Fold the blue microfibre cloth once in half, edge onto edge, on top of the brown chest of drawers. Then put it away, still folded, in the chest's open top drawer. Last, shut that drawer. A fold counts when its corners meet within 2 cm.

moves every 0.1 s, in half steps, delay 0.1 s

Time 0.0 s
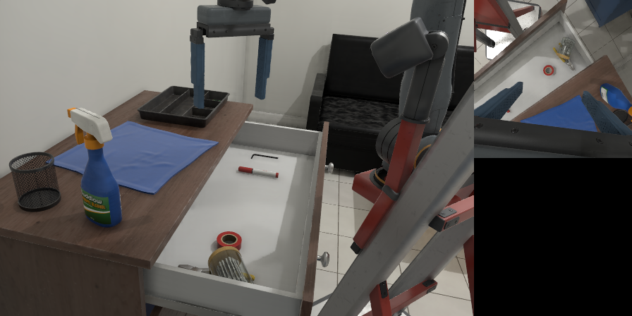C527 R501563429501600500415501448128e601493460

hold
R495500504500502500500
R489502510498506501491
R478506519496514502500
R465508533496522502483
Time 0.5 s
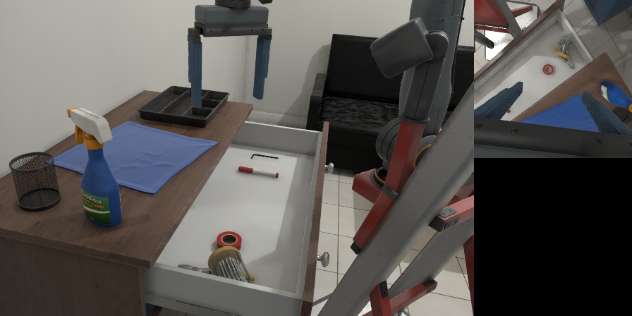C527 R499563431500600499413500451128e601493460

R453510545494528501500
R447512551493532504475
R446514553493534504500
R446512553493534504492
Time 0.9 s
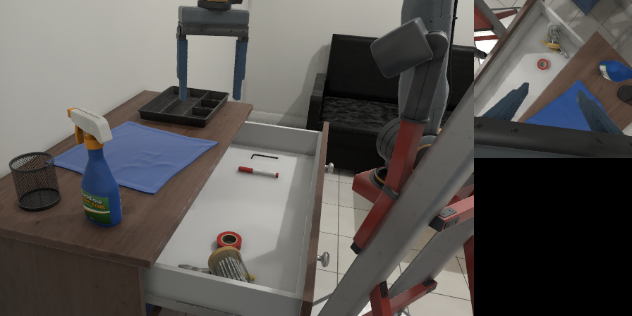C527 R489566440498600494404497471103e595493460

R443512552493534504500
R445512551495534503492
R443514552495534503500
R442514550493534504492
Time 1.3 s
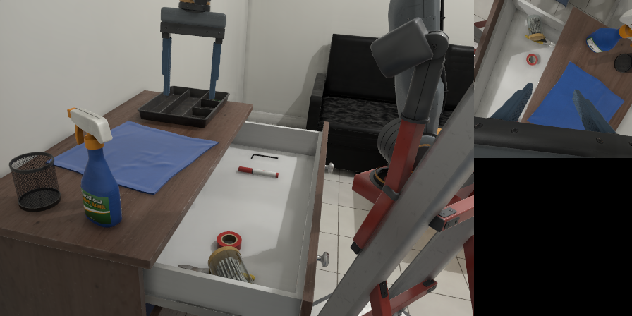C527 R477569452495599490400495498087e587495462

R442514546494534505500
R441516542494534505492
R440518536493534504500
R438520533493534504496
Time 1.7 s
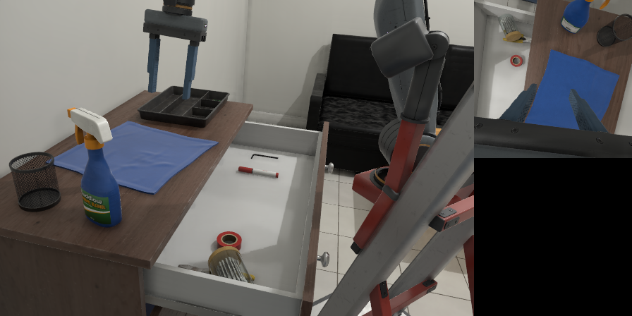C527 R463572462489598486403493524071e577498465

R435520527493534504500
R432522524493534504497
R429526519494534505500
R427526515494534505496
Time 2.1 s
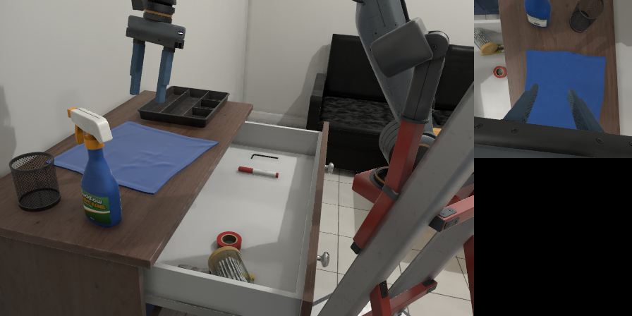C527 R449577467484597484413494549064e566503468

R425528510493534504500
R422530505493534504497
R422532500493534504500
R420534497494534505497
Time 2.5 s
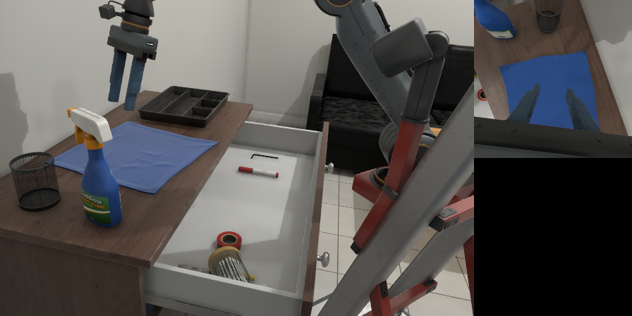C527 R432583469478596484429495570057e554510470

R420534495494534505500
R421532494493534504497
R424532495493532504500
R431530496494530505500
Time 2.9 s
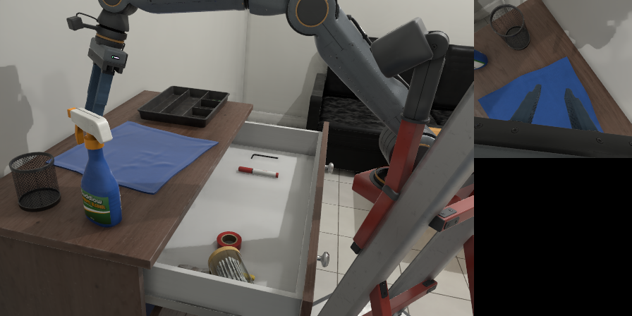C527 R415591468473595486449498586051e541520470

R447522497495524504500
R466514499497514504500
R482506500499508503500
R494502501499504503503
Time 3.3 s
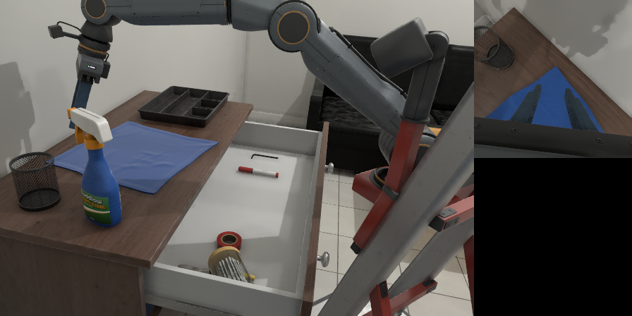C527 R405595468469594487463500593051e532530470

hold
hold
hold
R500500500500500500496
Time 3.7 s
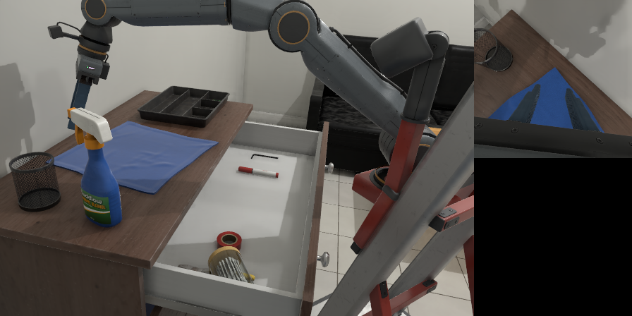C527 R404595468468594488464500593054e532530469

hold
hold
hold
R499500498
R491508495
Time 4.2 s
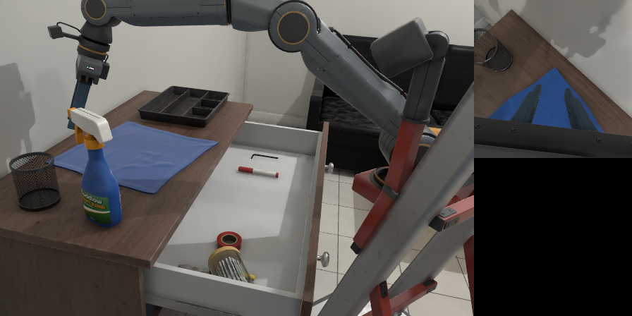C527 R404595467468594488464500593050e532530469

R479520493500500500493
R460538486
R446554480500498500497
R446564480
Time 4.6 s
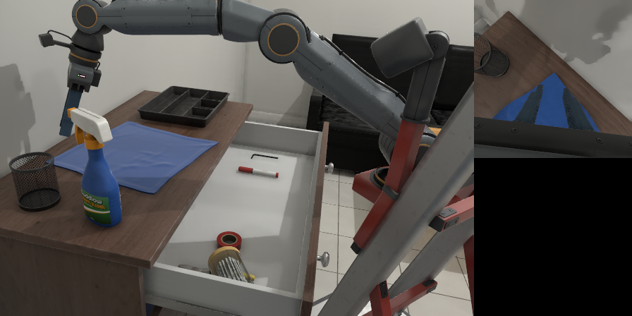C527 R398601465468594488464500593040e527536469

R457560485500500500500
R478548491
R492536497
R498516501
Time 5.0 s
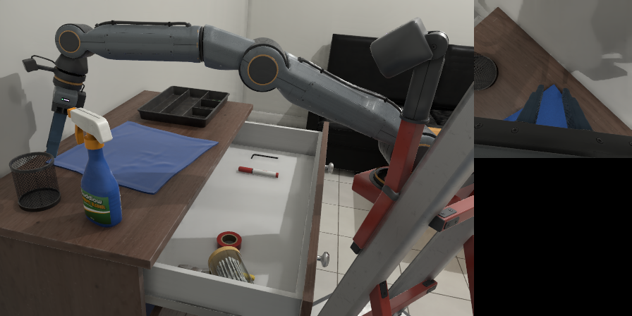C527 R390613462469594487463500593040e517552468

hold
hold
hold
R503502501
R503506501
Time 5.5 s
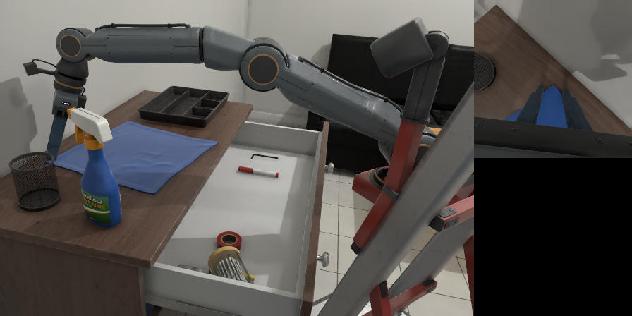C527 R390615462469594487463500593040e518552468

R500510500
R500512500
R500512500
R500510500
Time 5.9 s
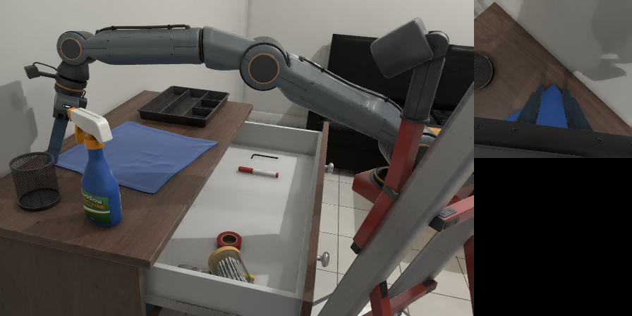C527 R390617462469594487463500593040e518551468

R500510500
R500510500
R500512500
R500500500
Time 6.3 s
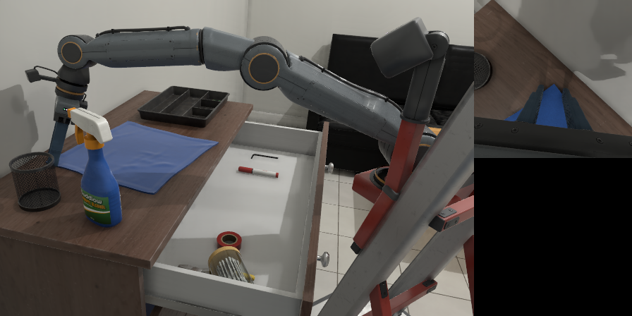C527 R390619462468594487463500593040e518551468

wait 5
R500502500
R500504500500500500490
R500504500500500500490
R500504500500500500490
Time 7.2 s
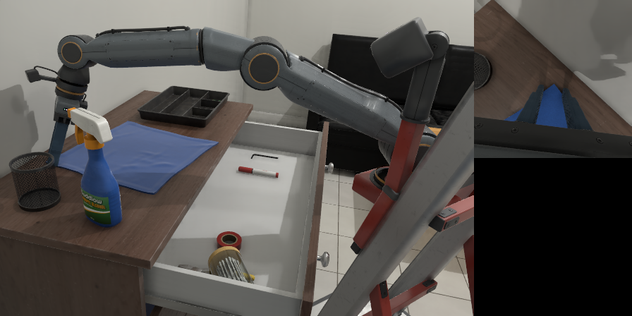C527 R390619462468594487463500593040e518551468

hold
hold
R500502500500500500490
R500502500500500500490
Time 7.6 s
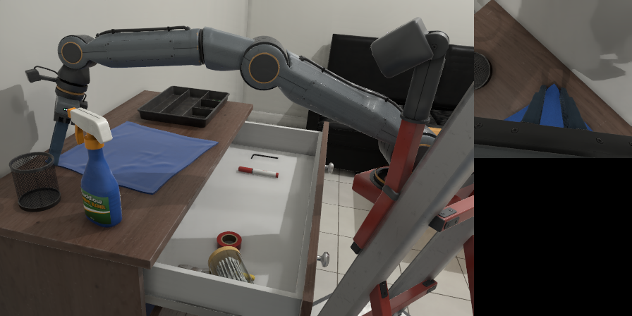C527 R390619462468594487463500593021e518551468

R500504500500500500490
R500504500500500500490
R500502500500500500495
R500504500500500500495
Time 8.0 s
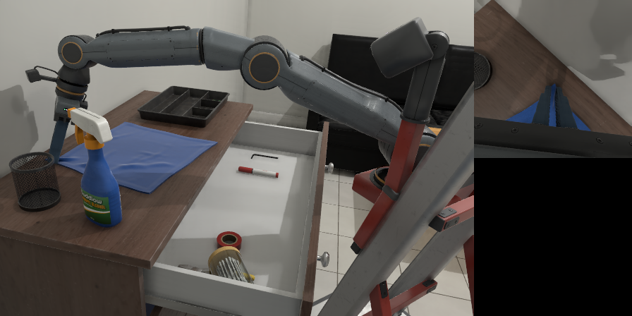C527 R390619462468594487463500593005e518551468

hold
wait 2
R500504500500500500490
hold
hold
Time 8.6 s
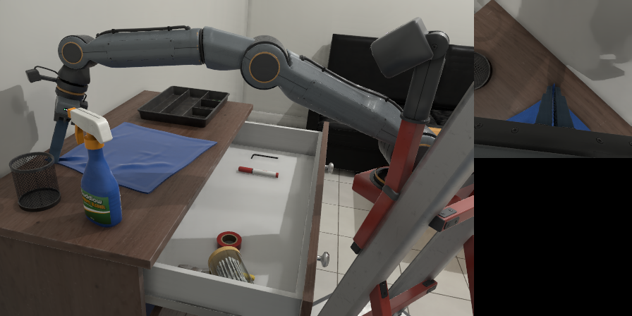C527 R390619462468594487463500593004e518551468

R500502500
hold
hold
hold
R500500500
hold
R500500500
R500498500
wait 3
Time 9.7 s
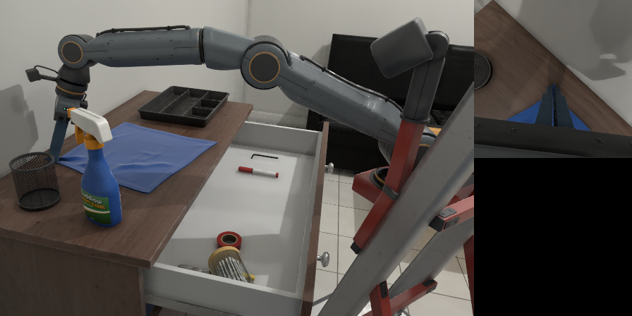C527 R390618462468594487463500593004e518551468

R505492497502498499500
R511480495502496499500
R519462489503494501500
R529448486504490503500
R538442482506484504500
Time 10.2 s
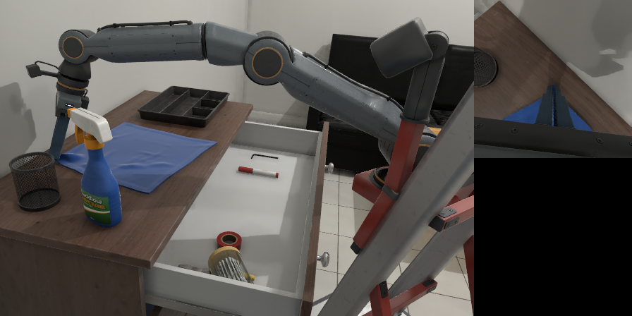C527 R392614461468594488461499592004e520546467

R542448482508478503500
R544458481511472504500
R540466482512470505500
R540470482512468505500
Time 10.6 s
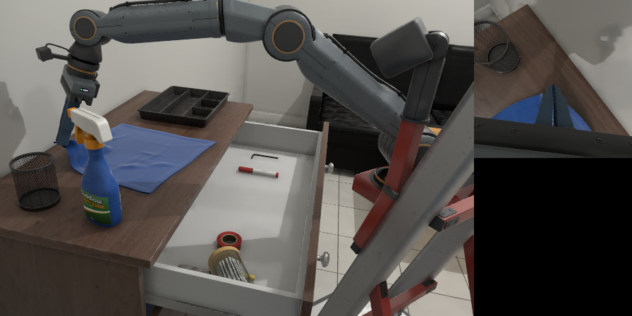C527 R401603457467594488447492585004e530532465

R540472482512466505500
R542474482513466505500
R542478482513468505500
R542482482512468505500
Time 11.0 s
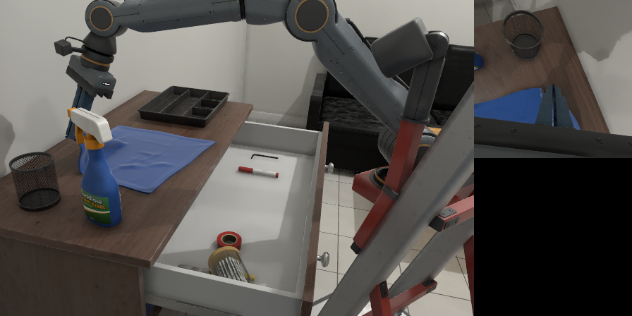C527 R410597453465593489429482568004e540521463

R542486482512468505500
R542490482512468505500
R542494482513466505500
R540500482513466505500
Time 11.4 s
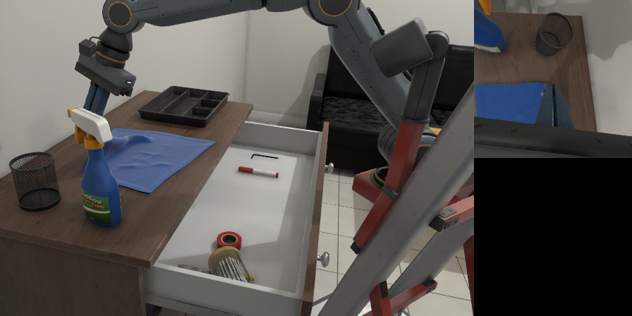C527 R419594449464592488416473547004e549513462

R540506481512468505500
R540510481512468505500
R540512481512466505500
R540518481513466505500
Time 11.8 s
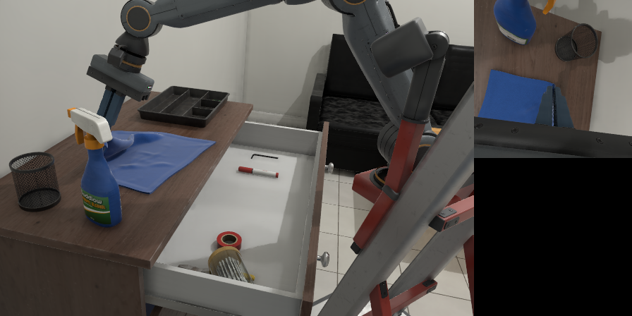C527 R428595445462592488409465522004e558507460

R540520478513468505500
R539522479512468505500
R537520480512468505500
R535522481512468505500
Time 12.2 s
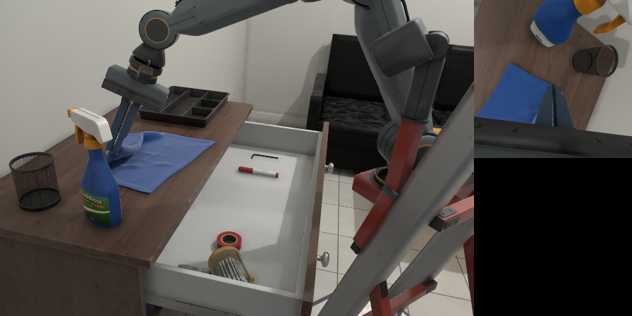C527 R437599441461591487408460496004e565503459

R531524482511472504500
R529532481506480504500
R530538479504488503500
R528542480503492501500
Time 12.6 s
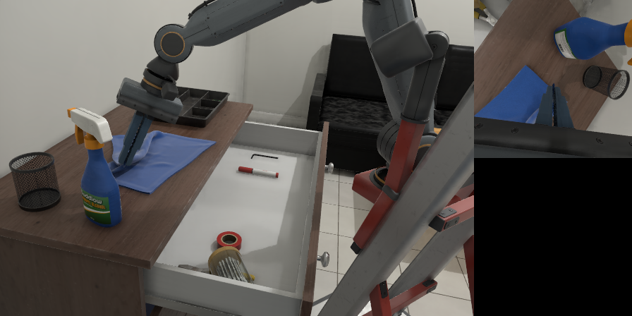C527 R444605437461591486413458475004e569501459

R523542480503492501500
R519534484503494501500
R513524489503496501518
hold
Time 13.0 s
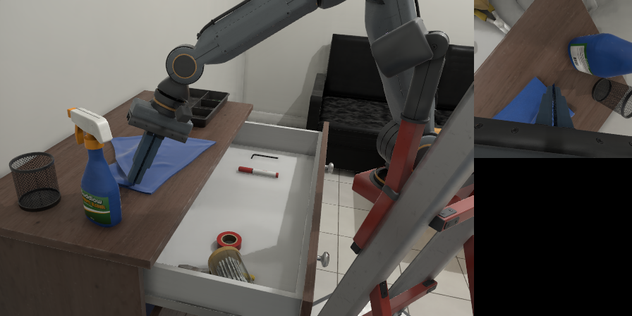C527 R449614433460591486415458470004e570501457

R502504499
hold
hold
hold
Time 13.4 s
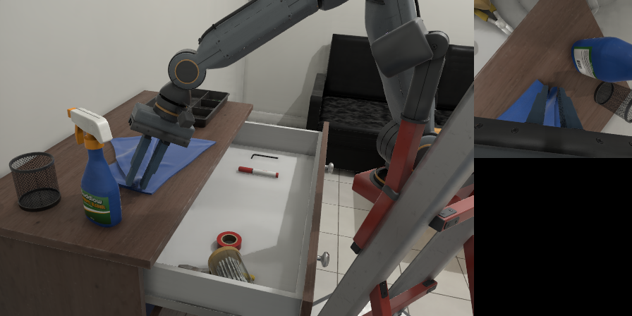C527 R450615432460591486415458469022e570501457

R500498500
R502488504
R504472509
R503450521500498500500
R498436537501494497505
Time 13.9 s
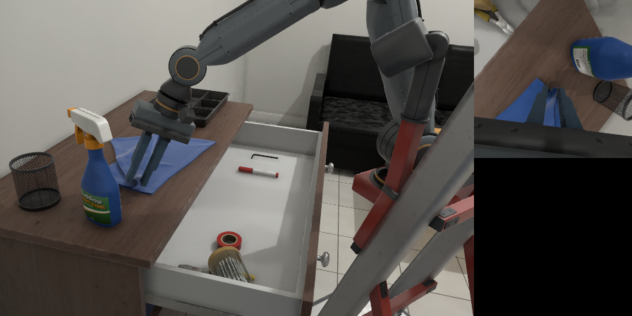C527 R450613433460591486415458468022e571500457

R487450560507484492500
R475472577512474488509
R466486586514468487500
R463488589514468487504
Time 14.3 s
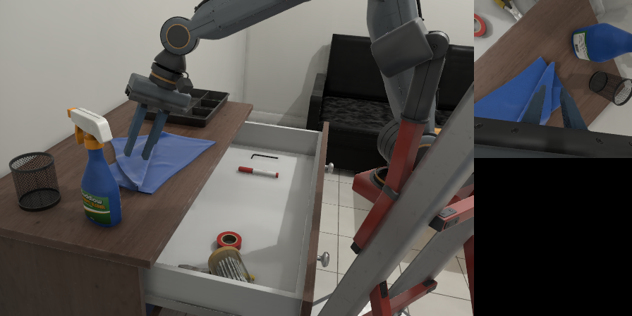C527 R448602445467593486417464457031e570501461

R463490589513468485500
R464490591513468485504
R466490590514470487500
R466488590514470489504
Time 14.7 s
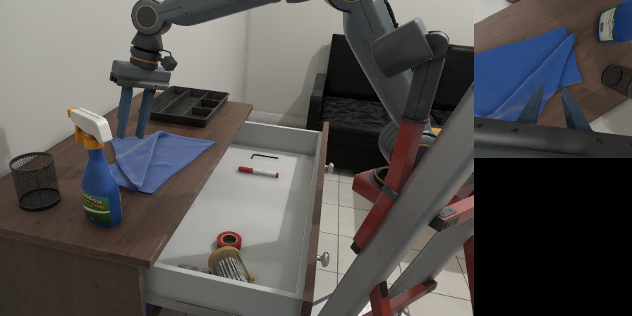C527 R439600465481597488428477434039e556508467

R464488591514468487500
R463488589514468487504
R465490584514470487500
R469490578513474489500
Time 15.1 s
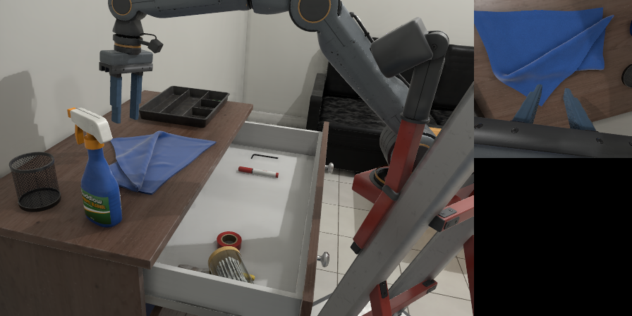C527 R431597484493600494445491417047e541521474

R478494555510482493500
R487496533506490495500
R494498514504494498500
R498500505500498500504
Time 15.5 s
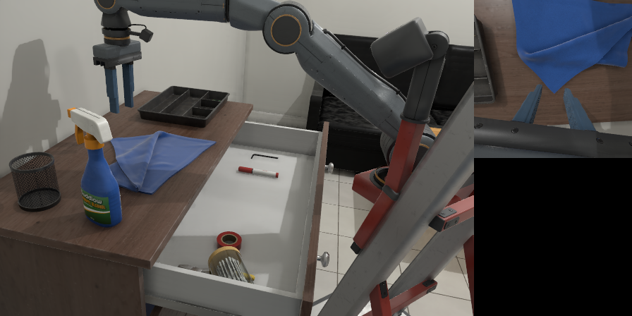C527 R426595497500600500457500409047e530534479

R500498500
hold
hold
R500498500500500500504
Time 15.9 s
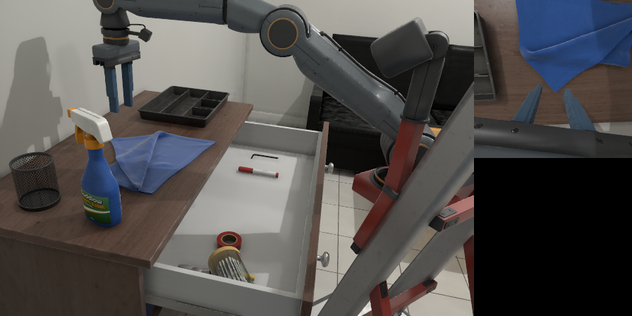C527 R426595498500600500458500409047e529534479

R500500500500500500497
hold
hold
hold
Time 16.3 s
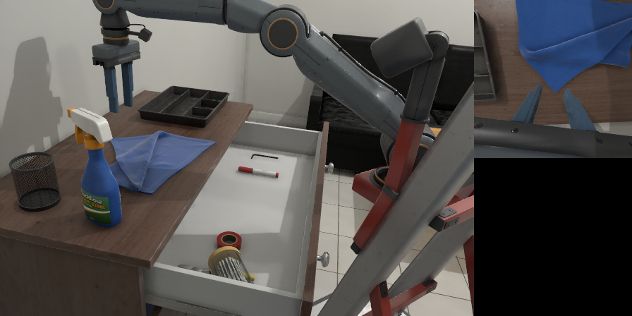C527 R426595498500600500458500409048e529534479

R496510497500498500500
R490526498500496500500
R480550496502492499503
R476568496502488499500
R478576495500488500500
